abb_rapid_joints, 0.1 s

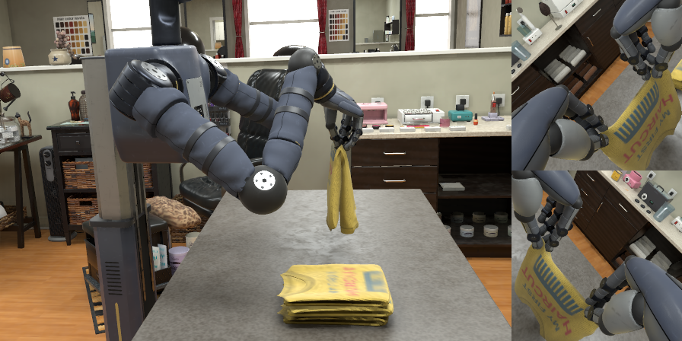R joints 52 15 -40 120 44 -103 37, 469 2 303, -4 14 -99, 86 51 3, 0, tips 16 37 124, 20 51 126, 5 52 127, -13 47 121, -28 49 109. L joints 48 39 -33 132 54 -99 46, 455 125 303, -1 -14 -99, -95 32 -3, 0, tips 16 -39 125, 22 -54 127, 4 -53 127, -12 -47 122, -28 -49 109. Torso joints 755. Base. Camera 535 -1296 543, -20 95 -23, 98 20 -4
T_ROB_R: MoveAbsJ [51.7,14.9,-39.7,120.3,43.9,-102.9,37.3], vmax, fine, tool0;
T_ROB_R: g_MoveTo 0.0;
T_ROB_R: Set_thumb [15.6,37.1,124.4];
T_ROB_R: Set_index [20.3,50.9,125.8];
T_ROB_R: Set_middle [5.3,52.4,126.6];
T_ROB_R: Set_ring [-12.8,46.6,121.2];
T_ROB_R: Set_little [-27.8,48.6,109.4];
T_ROB_L: MoveAbsJ [48.3,38.9,-32.6,132.3,54.3,-99.0,45.7], vmax, fine, tool0;
T_ROB_L: g_MoveTo 0.0;
T_ROB_L: Set_thumb [15.7,-39.5,125.0];
T_ROB_L: Set_index [21.5,-54.4,126.6];
T_ROB_L: Set_middle [3.6,-53.1,126.6];
T_ROB_L: Set_ring [-12.1,-47.2,122.0];
T_ROB_L: Set_little [-28.0,-49.1,108.8];
Set_torso [755.1];
Set_base [0.0,0.0,0.0];

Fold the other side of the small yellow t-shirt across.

T_ROB_R: MoveAbsJ [52.2,15.2,-39.6,120.2,44.8,-102.7,37.1], vmax, fine, tool0;
T_ROB_R: Set_thumb [18.9,67.8,109.7];
T_ROB_R: Set_index [19.3,31.5,117.0];
T_ROB_R: Set_middle [5.1,40.8,120.6];
T_ROB_R: Set_ring [-12.8,47.2,121.6];
T_ROB_R: Set_little [-27.6,49.4,109.4];
T_ROB_L: MoveAbsJ [49.0,38.5,-32.8,132.0,54.5,-100.0,46.5], vmax, fine, tool0;
T_ROB_L: Set_thumb [16.6,-56.8,118.4];
T_ROB_L: Set_index [20.3,-43.2,122.5];
T_ROB_L: Set_middle [4.8,-46.4,123.3];
T_ROB_L: Set_little [-27.8,-49.0,108.7];
Set_base [0.1,0.0,0.0];
